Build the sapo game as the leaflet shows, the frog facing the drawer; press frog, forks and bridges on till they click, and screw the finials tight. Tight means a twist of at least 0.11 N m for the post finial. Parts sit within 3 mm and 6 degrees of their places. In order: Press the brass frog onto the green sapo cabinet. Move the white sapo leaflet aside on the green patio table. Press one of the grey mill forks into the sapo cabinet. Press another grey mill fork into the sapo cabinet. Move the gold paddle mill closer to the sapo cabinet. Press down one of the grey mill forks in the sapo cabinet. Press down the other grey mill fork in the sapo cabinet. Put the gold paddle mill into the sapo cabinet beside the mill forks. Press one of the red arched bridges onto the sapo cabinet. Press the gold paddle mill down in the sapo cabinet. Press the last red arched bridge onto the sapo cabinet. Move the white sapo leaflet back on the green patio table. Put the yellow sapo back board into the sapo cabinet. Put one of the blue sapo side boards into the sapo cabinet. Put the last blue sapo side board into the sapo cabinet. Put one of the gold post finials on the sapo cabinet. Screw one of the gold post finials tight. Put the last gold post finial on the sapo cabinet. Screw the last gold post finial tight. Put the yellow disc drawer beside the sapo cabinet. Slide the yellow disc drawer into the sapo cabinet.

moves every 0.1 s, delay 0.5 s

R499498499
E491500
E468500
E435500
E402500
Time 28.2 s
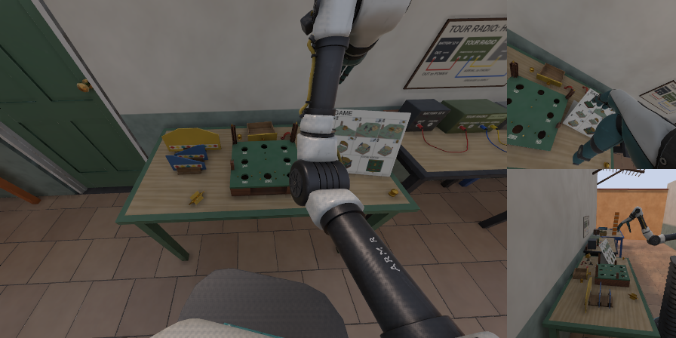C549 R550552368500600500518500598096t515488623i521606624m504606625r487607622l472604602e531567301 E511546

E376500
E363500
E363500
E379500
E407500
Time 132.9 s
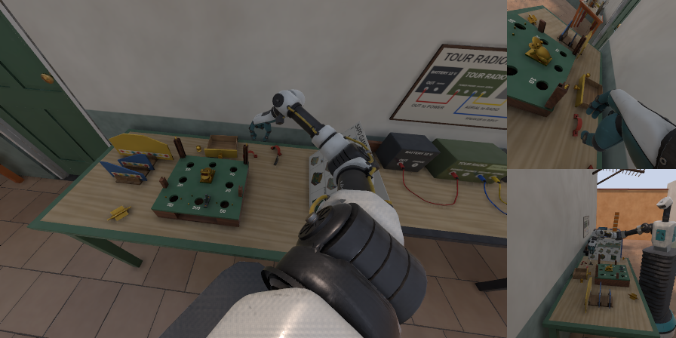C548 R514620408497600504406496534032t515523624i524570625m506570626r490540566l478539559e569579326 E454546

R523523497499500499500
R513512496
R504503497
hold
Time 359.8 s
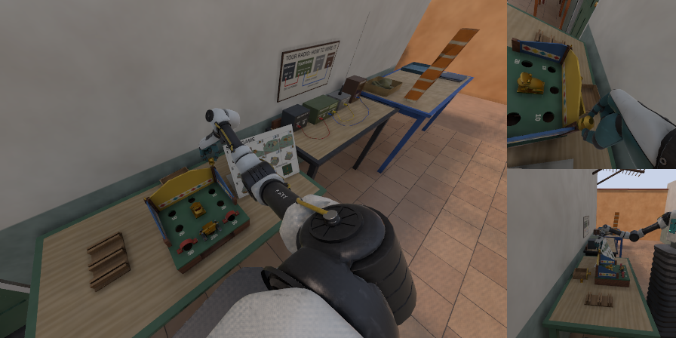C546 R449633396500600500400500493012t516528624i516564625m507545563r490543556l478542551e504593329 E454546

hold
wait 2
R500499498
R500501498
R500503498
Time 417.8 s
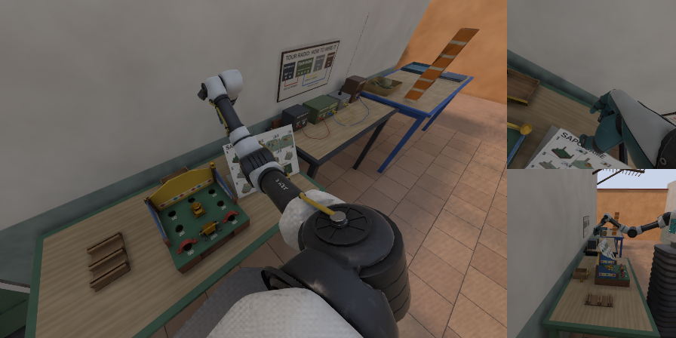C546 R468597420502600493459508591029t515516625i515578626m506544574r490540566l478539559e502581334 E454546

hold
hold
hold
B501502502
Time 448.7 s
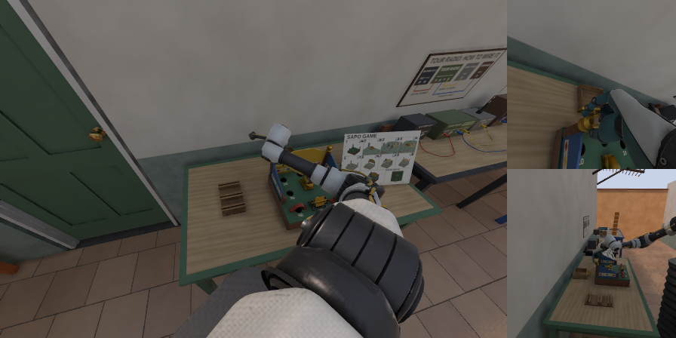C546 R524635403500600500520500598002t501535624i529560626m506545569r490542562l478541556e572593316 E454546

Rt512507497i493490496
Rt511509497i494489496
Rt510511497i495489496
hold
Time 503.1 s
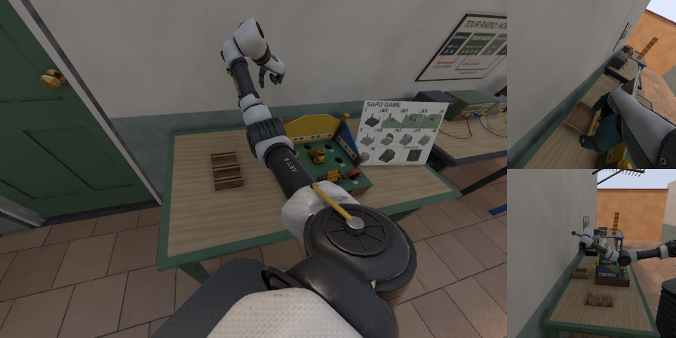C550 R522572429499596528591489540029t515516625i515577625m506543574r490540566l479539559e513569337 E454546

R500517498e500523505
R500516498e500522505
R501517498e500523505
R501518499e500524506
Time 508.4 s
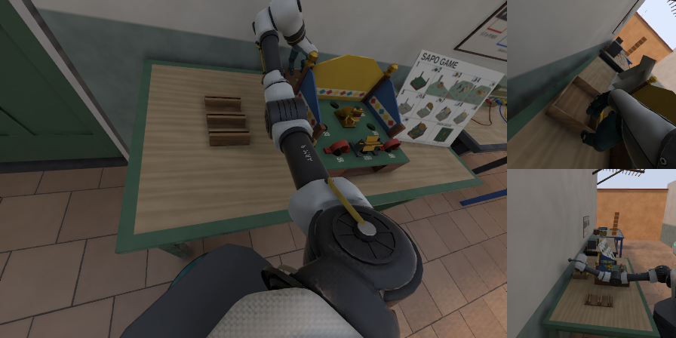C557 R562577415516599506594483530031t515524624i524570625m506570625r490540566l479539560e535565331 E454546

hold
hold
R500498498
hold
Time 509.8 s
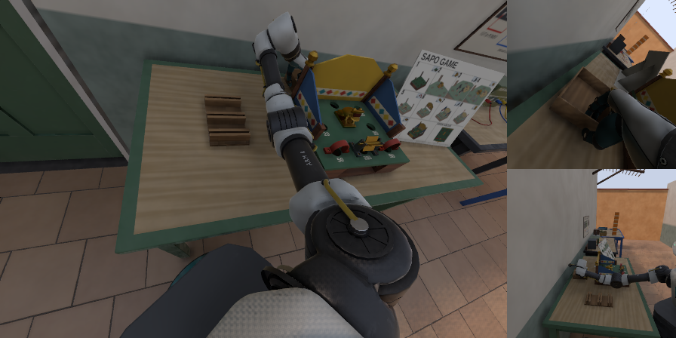C557 R564589416516599505594483530019t515529624i524562626m506564625r490540566l479539560e538571329 E454546

Rt500505500i500495500m500494500
Rt500506499i500499499m500494499
Rt501507498i499494498m500496498
Rt502522491i497488495m499491494r500501498l500500498
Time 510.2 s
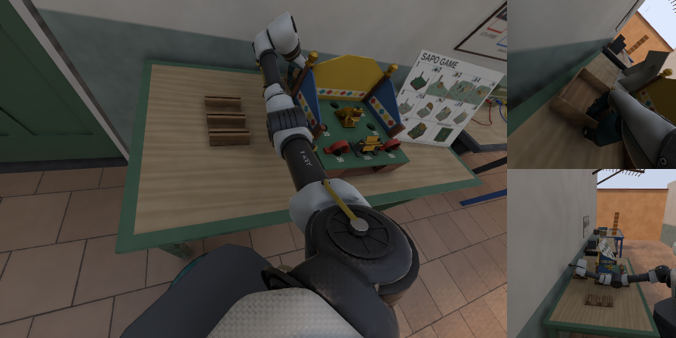C557 R564589416516599505594483530009t515533625i524556626m506558626r490540566l479539560e538571329 E454546

Rt504534483i495481492m499485491r500500497l501500497
Rt505537479i494480490m499483489r500500497
Ri494479490r500500497l501501497
Rt507536480m502482489r500500497
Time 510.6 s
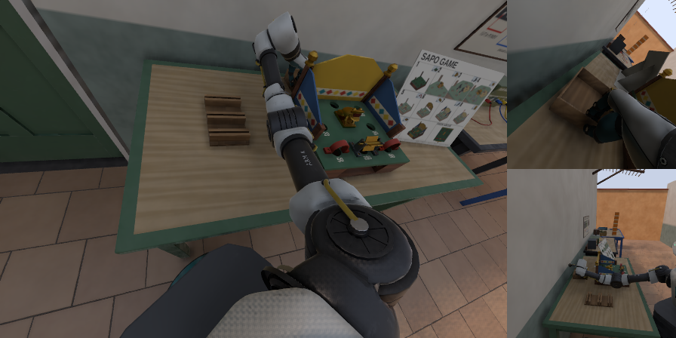C557 R564589416516599505594483530002t515537625i524554626m506554626r490540566l479539560e538571329 E454546

Rr500500497l500500498
Rr500500497l500500498
R500497498
Rt505536480r500501497l500501498
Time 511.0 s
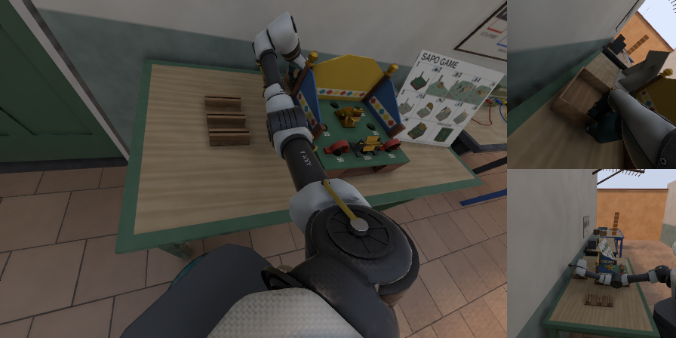C557 R564589416516599505594483530000t514539624i524553626m504553625r490540563l479539557e538571329 E454546

hold
hold
Ri493479489l502498502
hold
hold
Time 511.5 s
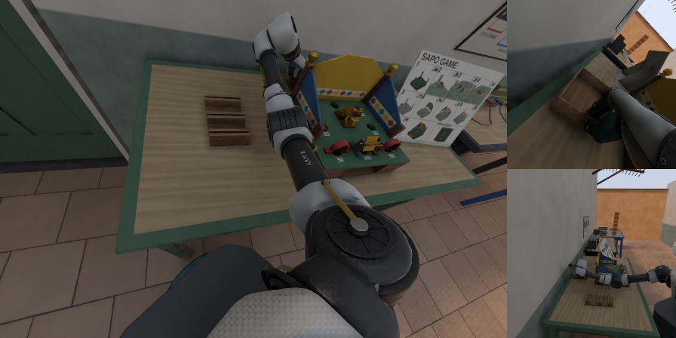C557 R564589416516599505594483530000t515539624i525552626m505553625r490540559l479540554e538570329 E454546

hold
Rm499483490
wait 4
R500495497500500499500
R499493497
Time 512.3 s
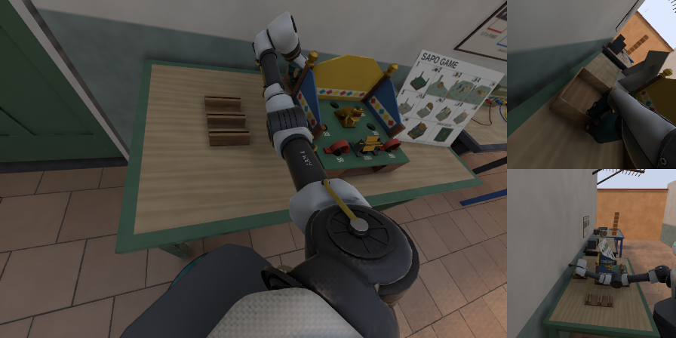C557 R564589416516599505594483530000t515539624i524552626m507553625r491541558l480539554e538571329 E454546

R499490498501500498500
R500488498
R500486498
R501484497501500499500
R500483497
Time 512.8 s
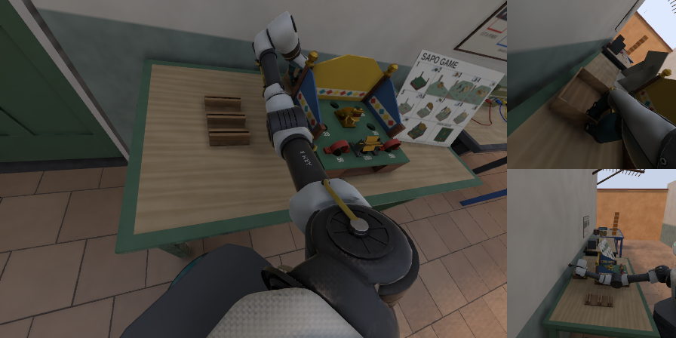C557 R564588416517598505594482530000t515539624i524552626m507553625r491541558l480539554e537570329 E454546

R500484497500500499500
R500489498
R500494498
hold
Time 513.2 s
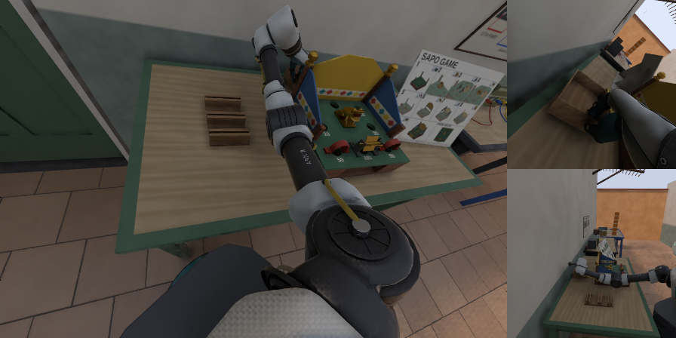C557 R564584416518598506594481529000t515539624i524552626m508554626r491541558l480539554e537569330 E454546

hold
R501485495502500499500
R502472493503500498500
R503461491504501498500
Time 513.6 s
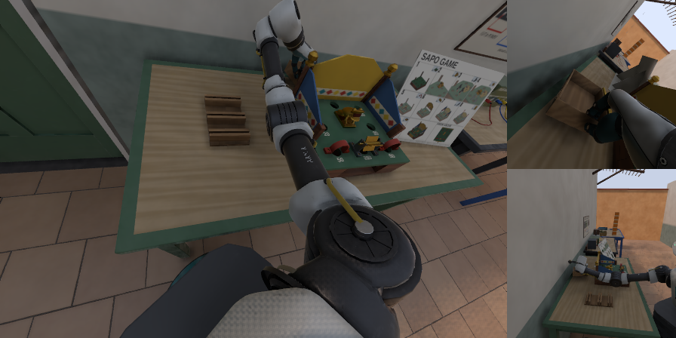C557 R564580416519598506594481529000t514540624i524552626m508554626r491541558l480539554e536567330 E454546

R502458490504501498500
R502456489505501498500
R502456489505501498500
R502456489505501498500
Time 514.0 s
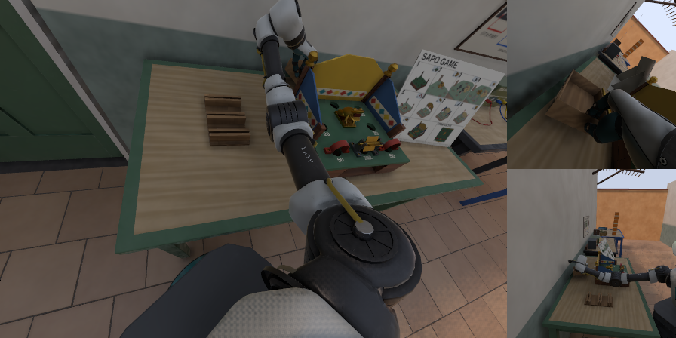C557 R564575415520598508593479529000t514540624i524552626m508554626r491541558l480539554e537566330 E454546

R501456489504501497500
R501458489504501497500
R501459488505501498500
R502465489504500498500
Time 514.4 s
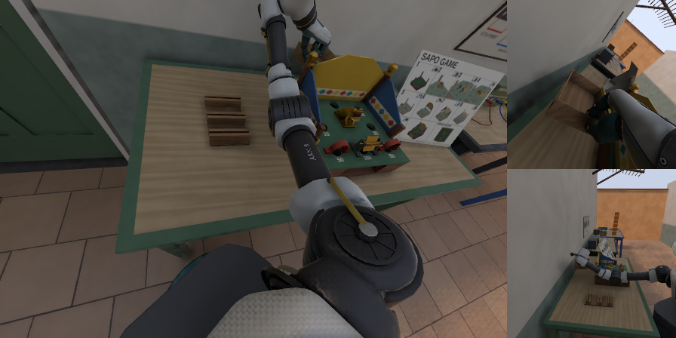C557 R565558412522597513593475526000t514540624i524552626m508554626r491541558l480539554e536562332 E454546

R502471490503500498500
R501483494502500499500
R500492496
hold
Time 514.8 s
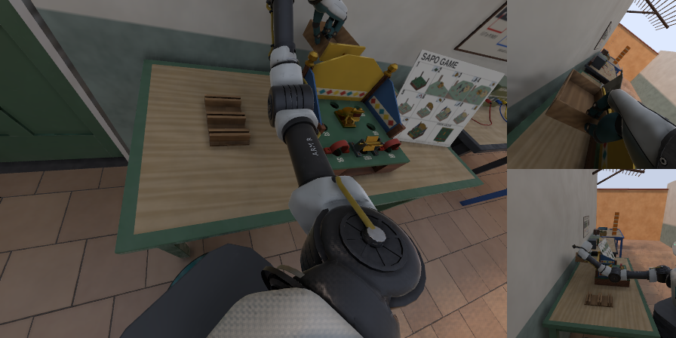C557 R566542408525595519593471523000t514540624i524552626m508554626r491541558l480539554e534555333 E454546

hold
R500497498
R501494498
R501487498501500500500e500487498
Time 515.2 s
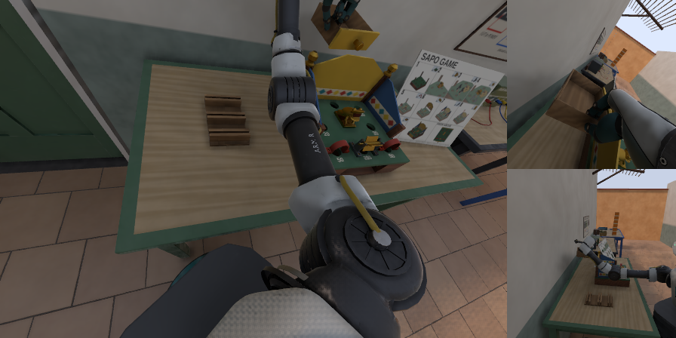C557 R566535406526594521592469523000t514540624i524552626m508554626r491541558l480539554e533552333 E454546

R501480498e501477495
R502472497e502469493
R501471497501500500500e500466493
R500467498e498462493
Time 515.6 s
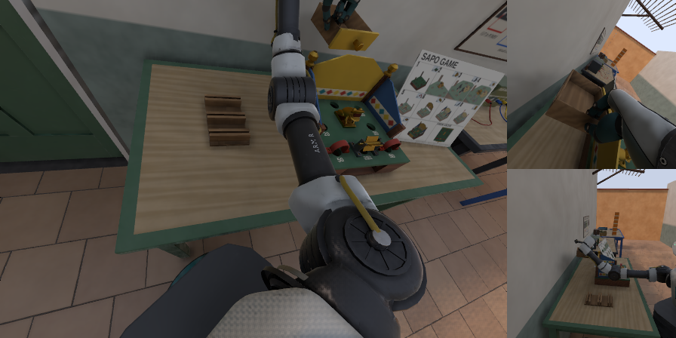C557 R566535406526594521592469523000t514540624i524552626m508554626r491541558l480539554e533553333 E454546

R499471498e499465493
R499474498e500467493
R499476499e500468494
R500476499e500469494
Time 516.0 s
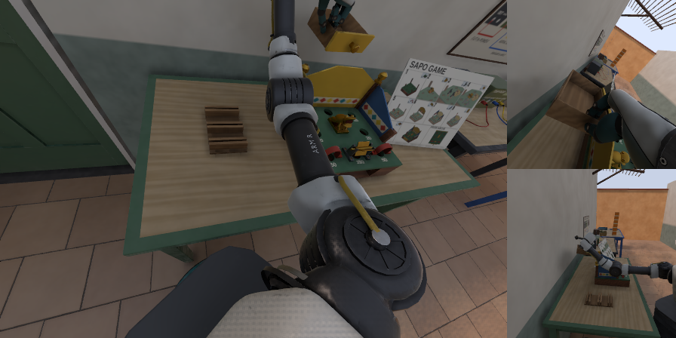C555 R562535410525594523593470523000t514540624i524552626m508554626r491541558l480539554e529552335 E454546

R499478498e500470494
R499478498500500499500e501470494
R499477499e500468494
R499479499e501470494
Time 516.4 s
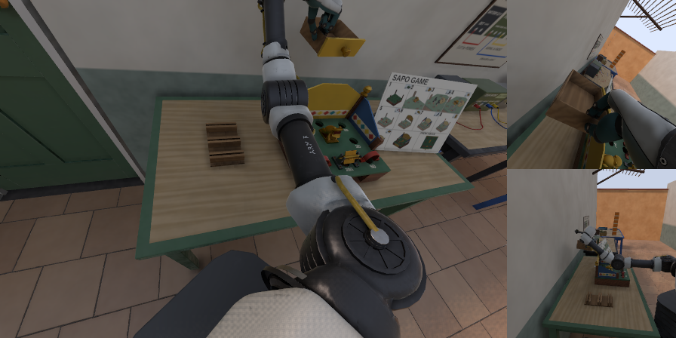C554 R556537416525594523592470524000t514540624i524552626m508554626r491541558l480539554e523550337 E454546

R499486498500500499500e502478495
R499493499e501489497
R499498499
hold
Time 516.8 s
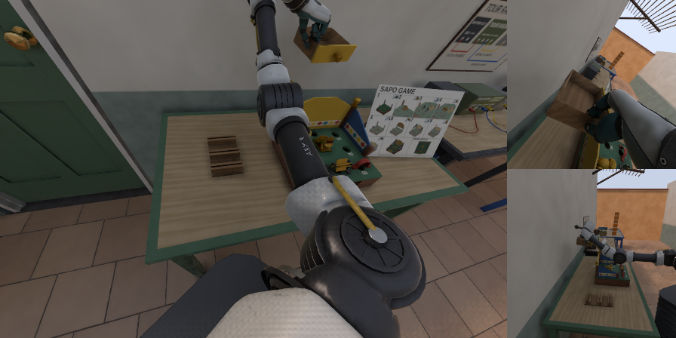C552 R551540419525594523592470524000t514540624i524552626m508554626r491541558l480539554e520552339 E454546

hold
hold
hold
B500501498
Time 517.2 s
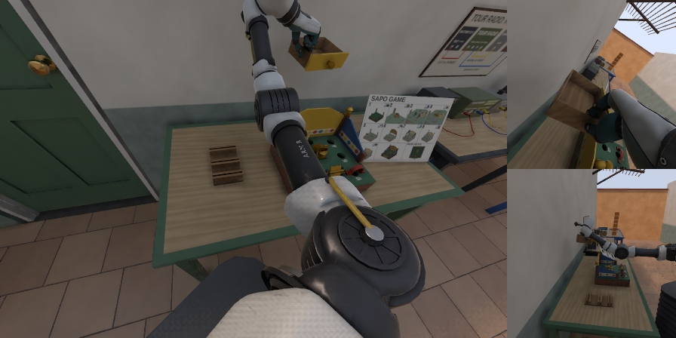C551 R548544423526594522592469525000t514540624i524552626m508554626r491541558l480539554e517551340 E454546

B499504492
B498508483
B497513472
B497518462
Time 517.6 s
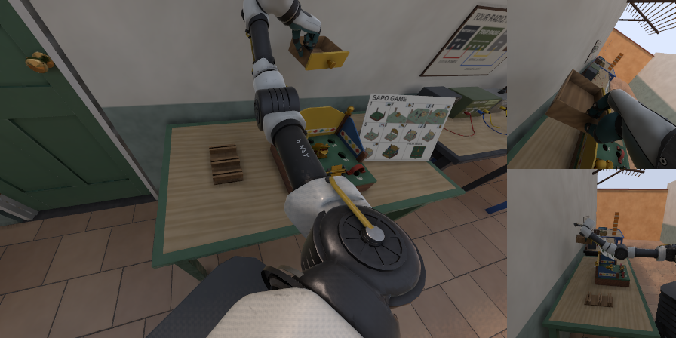C551 R548543423525594522592469524000t514540624i524552626m508554626r491541558l480539554e517551339 E454546

B496523452
B496527443
B495530435
B495533430
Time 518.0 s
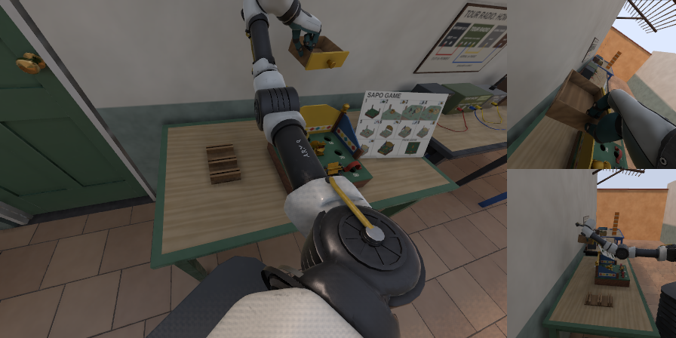C551 R548544422525594522592469525000t514540624i524552626m508554626r491541558l480539554e517551339 E454546

B495536425
B495538421
B495538418
B494538418
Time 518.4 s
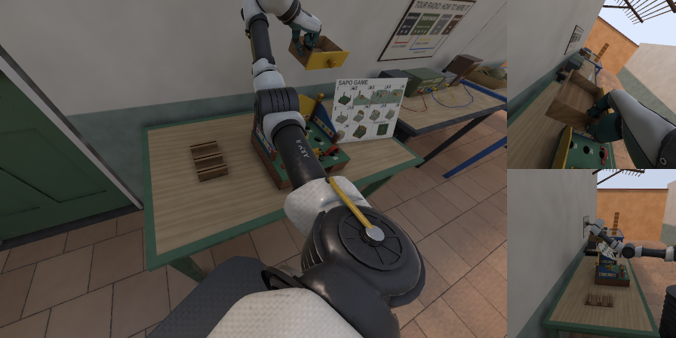C551 R548543422525594522592469524000t514540624i524552626m508554626r491541558l480539554e517551339 E454546

B494538419
B495538421
B495536424
B495534428
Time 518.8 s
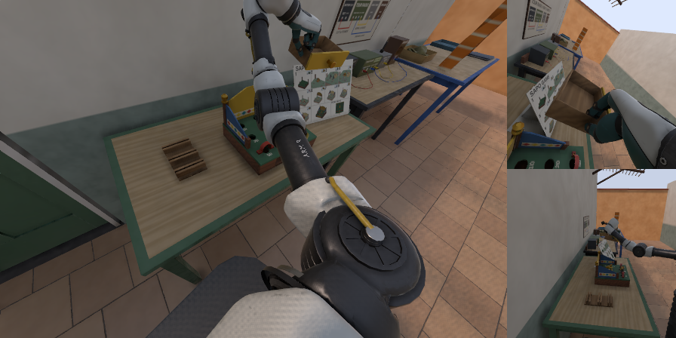C551 R548543422525594522592469525000t514540624i524552626m508554626r491541558l480539554e517551340 E454546

B495531435
B496527443
B496522452
B497518460
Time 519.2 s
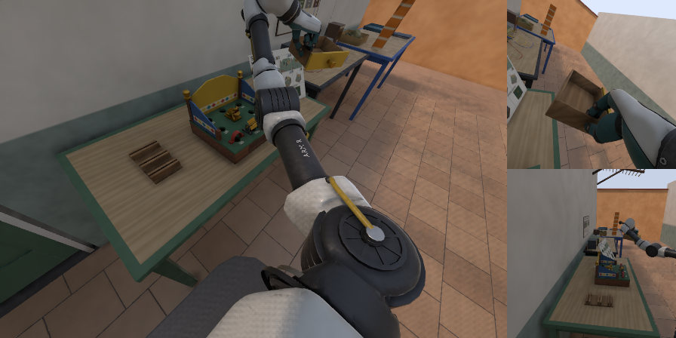C551 R548543423525594522592469525000t514540624i524552626m508554626r491541558l480539554e517551340 E454546

B498514471
B498509481
hold
hold
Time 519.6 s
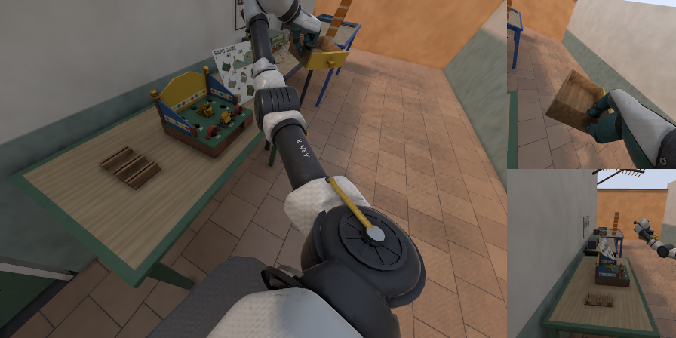C551 R548543423525594522592469525000t514540624i524552626m508554626r491541558l480539554e516551341 E454546

hold
hold
hold
hold
